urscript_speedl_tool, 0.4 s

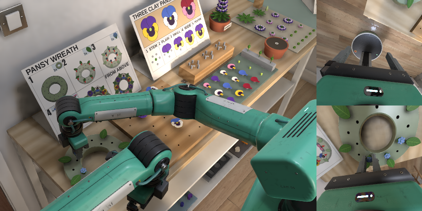R -233 953 683, 0 100 0, 60 0 -80, 17. L 8 787 419, 1 100 -1, 53 0 85, 110. Base. Camera 1019, 3 72 69, 100 -4 0

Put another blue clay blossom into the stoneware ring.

speedl(in_tool([-0.010, 0.001, 0.006, 0.00, 0.00, 0.00]), a=5) # right
rq_move(254) # right
speedl(in_tool([0.000, 0.000, 0.000, 0.00, 0.00, 0.00]), a=5) # left
rq_move(0) # left
set_base([0.000, 0.000, 0.000])
